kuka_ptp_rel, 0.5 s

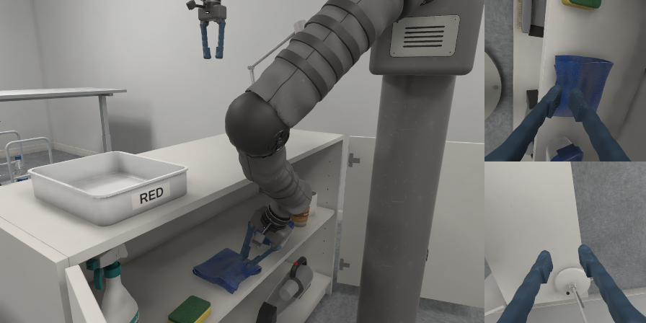R joints 117 29 -122 63 -94 104 -82, 654 -269 1097, 0 0 -100, 97 -24 0, 40. L joints 41 31 -114 95 15 -66 -153, 368 114 536, 48 -12 -87, 85 -21 49, 12. Camera 84 878 1035, 36 -90 -26, -93 -37 0

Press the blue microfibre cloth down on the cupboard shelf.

L: PTP_REL {A1 -0.09, A2 -1.11, A3 -0.02, A4 -2.33, A5 -0.47, A6 1.34, A7 -0.10}
